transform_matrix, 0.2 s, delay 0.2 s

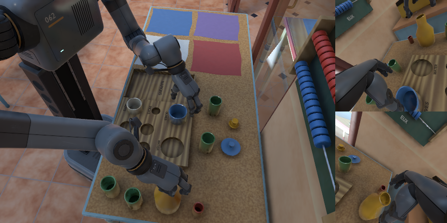R 608 -240 196, 0 0 -100, 97 23 0, 81, tips 16 -2 123, 28 95 125, 6 95 125, -13 40 67. L 508 66 137, -1 0 -100, -97 26 1, 87, tips 17 5 124, 28 -98 125, 6 -98 125, -13 -40 66. Base. Camera 719 -433 836, -29 51 -81, 87 49 0
right matrix: -0.228 0.974 -0.003 0.608 0.974 0.228 0.000 -0.240 0.000 -0.003 -1.000 0.196; gripper: 0.081; thumb: 0.016 -0.002 0.123; index: 0.028 0.095 0.125; middle: 0.006 0.095 0.125; ring: -0.013 0.040 0.067
left matrix: -0.259 -0.966 -0.008 0.508 -0.966 0.259 0.001 0.066 0.002 0.008 -1.000 0.137; gripper: 0.087; thumb: 0.017 0.005 0.124; index: 0.028 -0.098 0.125; middle: 0.006 -0.098 0.125; ring: -0.013 -0.040 0.066
base: 0.000 0.000 0.000

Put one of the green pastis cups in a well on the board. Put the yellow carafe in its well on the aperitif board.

right matrix: -0.228 0.974 -0.004 0.609 0.974 0.228 0.000 -0.240 0.001 -0.004 -1.000 0.196; thumb: 0.016 -0.001 0.123; ring: -0.013 0.040 0.066
left matrix: -0.330 -0.944 -0.007 0.580 -0.944 0.330 0.002 0.040 0.000 0.008 -1.000 0.152; gripper: 0.086; thumb: 0.017 0.006 0.124; index: 0.029 -0.098 0.125
